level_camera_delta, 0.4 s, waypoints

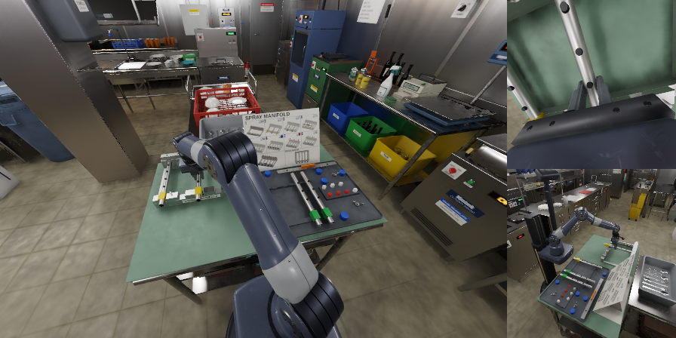R -258 582 553, -4 99 16, 98 0 21, 21. Base. Camera 656, 0 69 72, 100 0 0

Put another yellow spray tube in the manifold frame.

R501506501502500500479 B500500500
